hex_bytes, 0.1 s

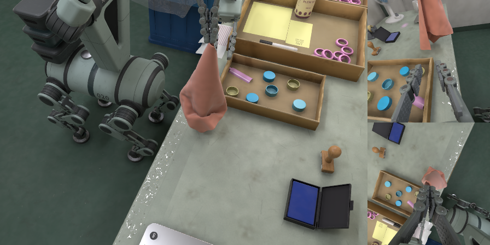R 60 448 580, 11 97 -23, -98 15 17, 0. L 118 636 739, -13 49 -86, -99 0 15, 32. Camera 1500, 0 80 60, 100 0 0

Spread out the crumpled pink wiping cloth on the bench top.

800800800800800800FFF800800800800800800B96
